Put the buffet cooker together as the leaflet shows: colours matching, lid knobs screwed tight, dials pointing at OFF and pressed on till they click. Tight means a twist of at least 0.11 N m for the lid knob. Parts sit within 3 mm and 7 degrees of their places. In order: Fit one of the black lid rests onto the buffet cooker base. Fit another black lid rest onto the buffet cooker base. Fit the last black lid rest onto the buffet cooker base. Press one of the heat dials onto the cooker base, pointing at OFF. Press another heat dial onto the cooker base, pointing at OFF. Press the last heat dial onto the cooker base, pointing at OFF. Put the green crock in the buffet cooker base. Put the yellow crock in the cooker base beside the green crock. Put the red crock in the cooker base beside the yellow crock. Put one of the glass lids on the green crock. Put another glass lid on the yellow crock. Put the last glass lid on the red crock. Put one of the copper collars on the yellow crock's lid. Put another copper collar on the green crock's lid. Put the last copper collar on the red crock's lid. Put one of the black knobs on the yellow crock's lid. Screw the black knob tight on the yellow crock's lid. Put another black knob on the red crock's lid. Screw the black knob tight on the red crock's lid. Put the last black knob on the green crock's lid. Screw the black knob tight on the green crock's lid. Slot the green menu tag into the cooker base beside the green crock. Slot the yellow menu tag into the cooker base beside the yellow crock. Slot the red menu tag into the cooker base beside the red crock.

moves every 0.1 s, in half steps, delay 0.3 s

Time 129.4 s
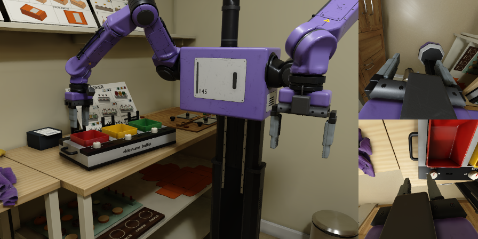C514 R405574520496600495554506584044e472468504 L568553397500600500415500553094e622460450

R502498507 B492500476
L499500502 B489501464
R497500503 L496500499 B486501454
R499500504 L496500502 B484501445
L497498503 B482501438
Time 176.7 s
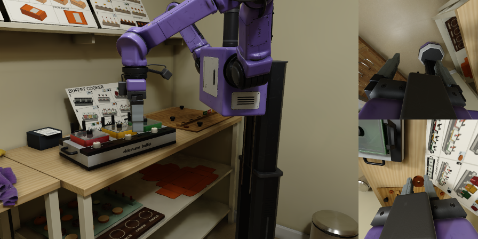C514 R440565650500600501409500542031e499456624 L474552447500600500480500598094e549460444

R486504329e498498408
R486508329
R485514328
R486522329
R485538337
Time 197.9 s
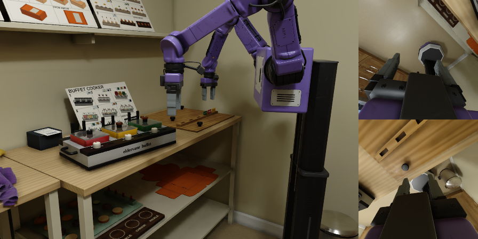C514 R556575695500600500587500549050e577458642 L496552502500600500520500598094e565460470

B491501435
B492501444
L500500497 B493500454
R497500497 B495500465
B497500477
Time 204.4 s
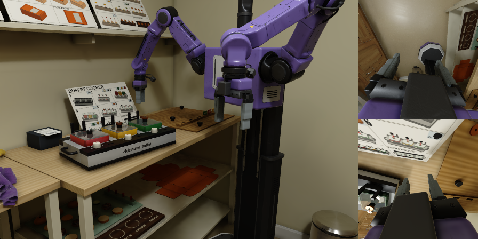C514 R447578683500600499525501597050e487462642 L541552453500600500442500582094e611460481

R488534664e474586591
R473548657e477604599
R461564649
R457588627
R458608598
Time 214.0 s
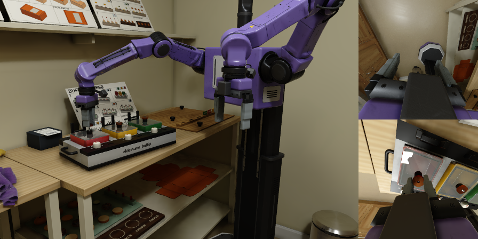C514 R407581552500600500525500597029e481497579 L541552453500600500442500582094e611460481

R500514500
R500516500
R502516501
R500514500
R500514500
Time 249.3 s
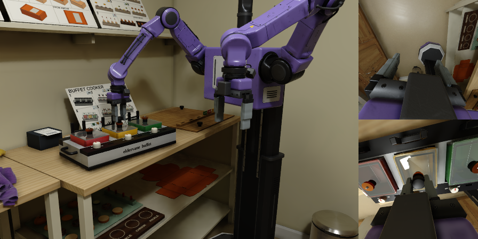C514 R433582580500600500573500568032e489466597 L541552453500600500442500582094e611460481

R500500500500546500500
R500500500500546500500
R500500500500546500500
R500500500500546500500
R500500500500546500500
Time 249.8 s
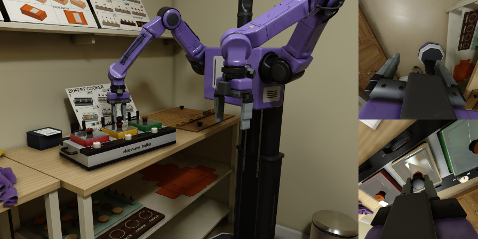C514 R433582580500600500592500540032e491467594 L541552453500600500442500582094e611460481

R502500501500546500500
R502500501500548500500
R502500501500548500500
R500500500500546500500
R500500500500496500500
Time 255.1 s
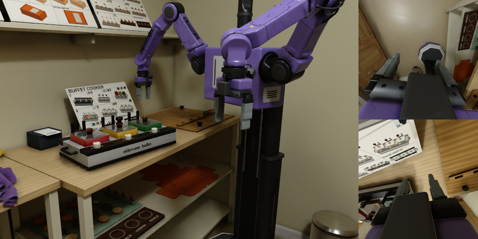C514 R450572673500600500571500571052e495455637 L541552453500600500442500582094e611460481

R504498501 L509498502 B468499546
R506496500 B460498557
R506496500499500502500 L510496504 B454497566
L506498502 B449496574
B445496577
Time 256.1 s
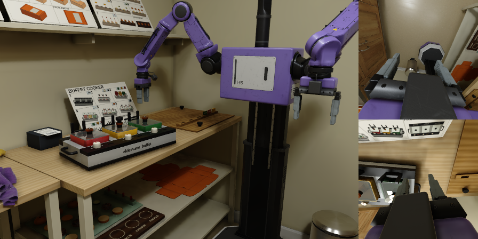C514 R454572645500600500540500591052e509455628 L618552474500600500417500555094e677460530

B461498555
R496502499 B469498543
L494500495 B477499532
B487499518
R497502500 L494500495 B496499503
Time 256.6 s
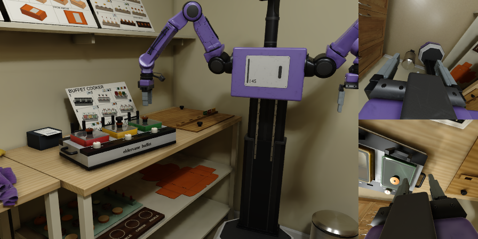C514 R462572630500600500518500598052e518456626 L662552502500600500406500534094e704460567

L494502495 B500499491
B501499479
B500499468
R500498506 B500499456
R502498507 L499498504 B500499445
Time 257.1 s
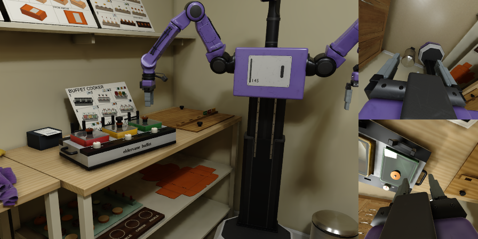C514 R463573630500600500515500599052e519456629 L666552507500600500405500532094e705460570

B500499435
R499502502 L496500499 B500499428
B500499423
R500500503 B500499419
B500499417
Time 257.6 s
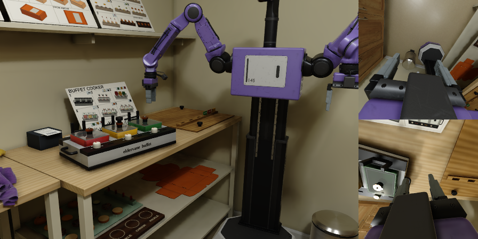C514 R464572659500600500533500594052e519455649 L641552501500600500412500548094e689460554

B499499417
B499499419
R500500500 L500500500 B499499422
B500499427
B500499435
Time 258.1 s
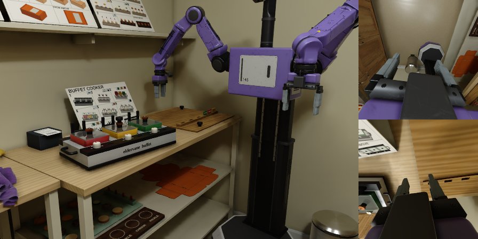C514 R476573703500600500558500581052e527455678 L600552500500600500430500571094e662460538

B499499444
R500500497 B499499454
L504500498 B499499464
R500498497 B500499476
L503500497 B499499489
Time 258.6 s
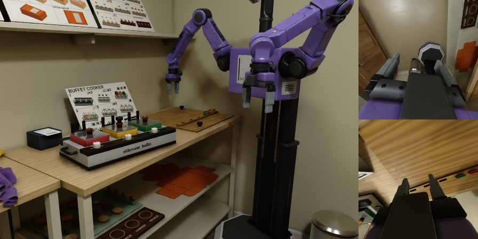C514 R495573734500600500576500565052e538455697 L568552509500600500448500586094e639460531

R498498496 L503500497
hold
hold
R500500500
hold
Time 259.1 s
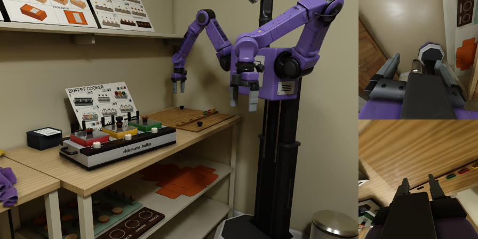C514 R501573741500600500580500561052e540455701 L561552512500600500454500589094e635460530

hold
hold
hold
R503506521500498500500e489508509 B500500500
R505516549500494500500e477520520
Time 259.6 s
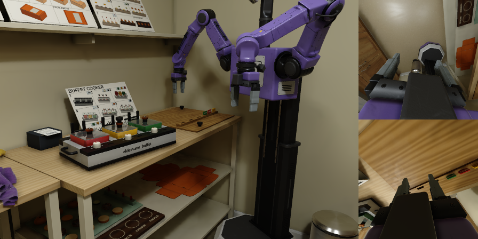C514 R501573741500600500579500561052e540455701 L562552512500600500454500589094e635460530

R508528589500488500500e459538536
R510538620500482500500e454552556
R512544640500480500500e463562579
R514548649500478500500e468572589
R514548652502478501500e479580595
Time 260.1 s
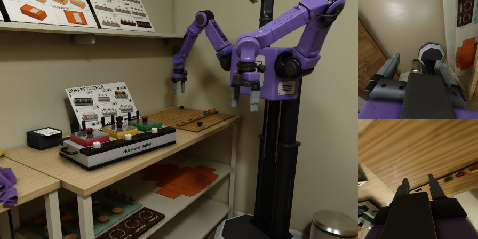C514 R502575750500600499577500564052e535460706 L562552512500600500454500589094e635460530

R515550653503478500500e486586596
R515552651503478500500e491596593
R515558648503478500500e498608594
R513568641502480501500
R511576625502482501500
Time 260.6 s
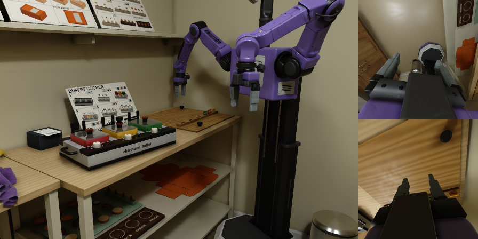C514 R504585781500600499566500575052e530477726 L562552512500600500454500589094e635460530

R509576590
R507568551
R501546520
R499522504
hold
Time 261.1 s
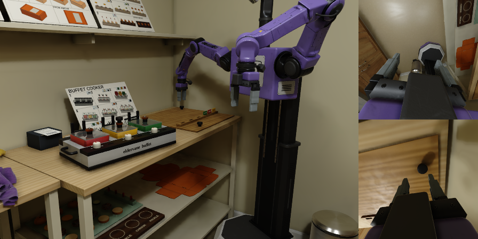C514 R507600806501600499556501583052e534501742 L562552512500600500454500589094e635460530

hold
hold
hold
R500520500
R499536502502500501500
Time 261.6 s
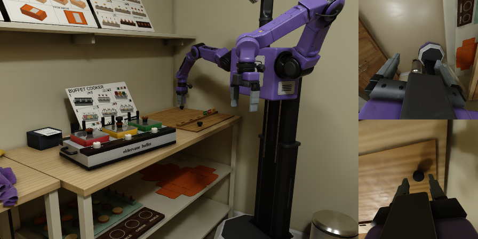C514 R507604808500600500556500583052e534503743 L562552512500600500454500589094e635460530

R500548500
R499544502
R500530500
hold
hold
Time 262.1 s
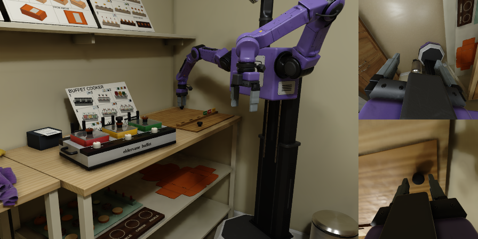C514 R507609808500600500556500583052e535508744 L562552512500600500454500589094e635460530

hold
R500500500500500500460
R500500500500500500460
R500500500500500500460
R500500500
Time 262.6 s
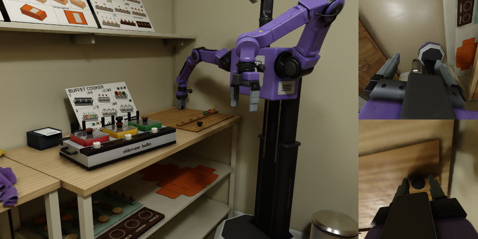C514 R507612808500600501556500583052e535509745 L562552512500600500454500589094e635460530

hold
hold
R500500500500500500466
hold
hold
hold
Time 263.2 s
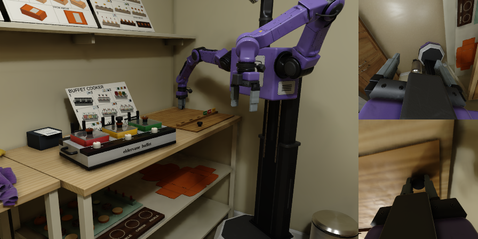C514 R507612808500600501556500583032e536509745 L562552512500600500454500589094e635460530

R499478489500492500500
R498456475500480500500
R494432442500448500500
R493422410500416500500e473384440
R493420386498388499500e479376429
R491424376498376499500e483384419
R491430373498372499500e493394420
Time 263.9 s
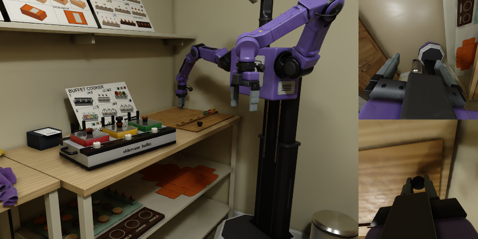C514 R506605803499600501541500591032e532496739 L562552512500600500454500589094e635460530

R489438372498372499500e503404420
R489440372498372499500e508412417
R489442372498372499500e515420418
R489442372498370499500e518426415
R491444370498370499500e521432412
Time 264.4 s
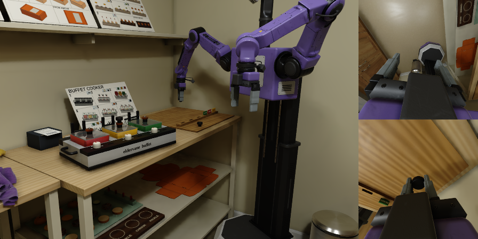C514 R504590777499600501456499590032e531474722 L562552512500600500454500589094e635460530

R488444370498370499500e526438414
R488446370498372499500e534442415
R489446372498372499500e546446426
R491448376498376499500e555450439
R492454393498400499500e553460454
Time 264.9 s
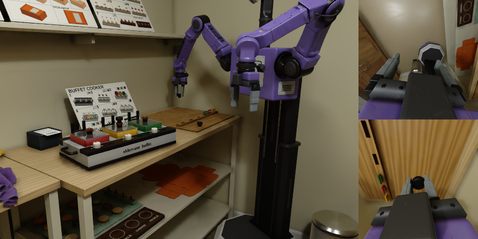C514 R502579751499600500402499519032e536459704 L562552512500600500454500589094e635460530

R492462414498428499500
R496476446498460499500
hold
hold
hold
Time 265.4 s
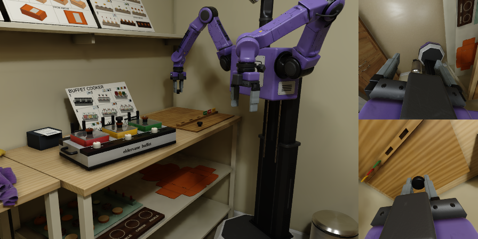C514 R500569728500600500414500449032e545451694 L562552512500600500454500589094e635460530

hold
hold
B500500503
B500500513
B500500529
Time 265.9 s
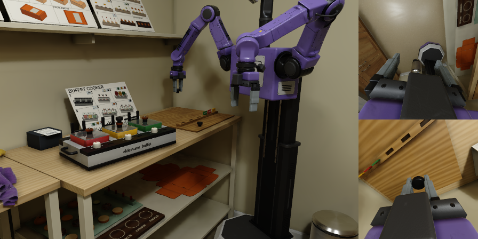C514 R500568726500600499417500445032e546451694 L562552512500600500454500589094e635460530

R500500497 L501500498 B500500545
R500498494 B500500557
L505502497 B500500567
B500500574
R498500499 L503500500 B500500577
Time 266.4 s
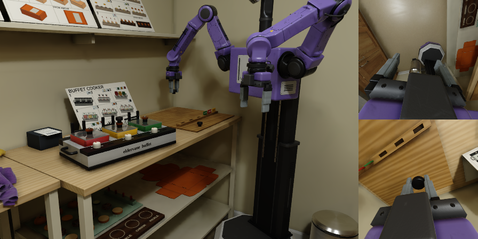C514 R490568712501600499423500436032e540451685 L576552506500600500444500583094e647460533

B500500577
R500500500 B500500573
B500500567
B501500557
B501500545
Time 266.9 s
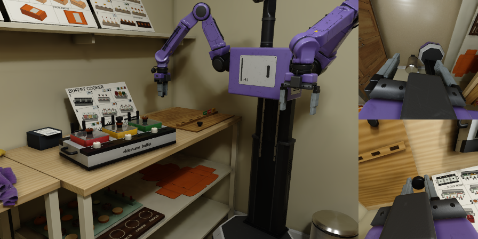C514 R476568675501600500443500418032e530451662 L613552499500600500424500565094e674460544

B500500530
R499500504 B500500515
R499500507 L496498502 B504500503
B511500499
B520500499
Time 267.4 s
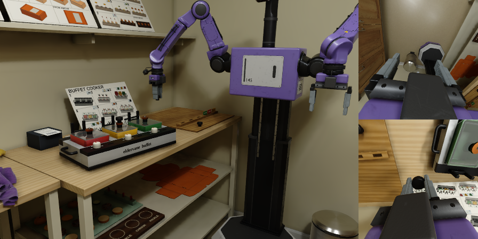C514 R472568654501600500455500410032e528451649 L633552499500600500416500554094e687460552

B529500501
R497502492 B538500501
B545500502
B553500501
B559500501
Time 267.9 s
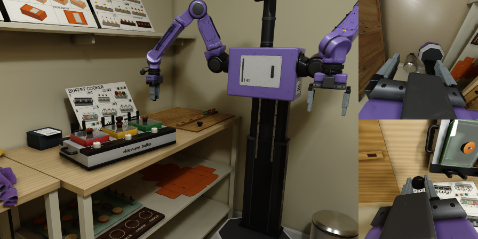C514 R466568646501600500455500411032e522451640 L626552490500600500416500554094e680460542

B565500501
B569500500
B572500500
B574500500
B575500500
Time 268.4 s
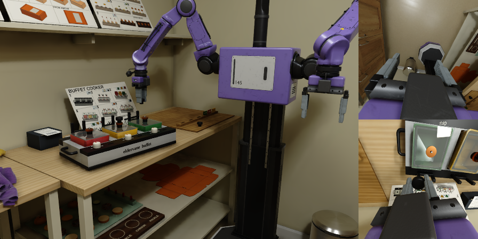C514 R449568620501600500455500411032e505451614 L610552465500600500416500554094e664460517

B575500500
B573500499
B570500500
B566500499
B561500500
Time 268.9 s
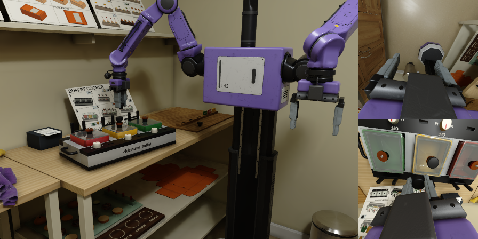C514 R429568588501600500455500411032e485451583 L589552432500600500416500554094e643460485

B556500500
L502498504 B549500500
B541500500
B532500500
B523500500
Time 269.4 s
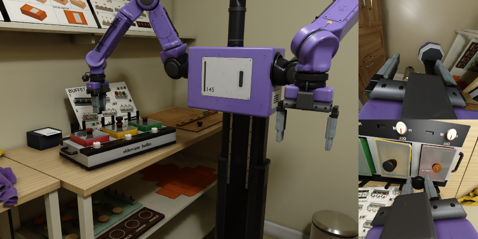C514 R412568562501600500455500411032e469451557 L572552406500600500416500554094e627460459

R503498505499500502500 B514500499
hold
hold
hold
hold
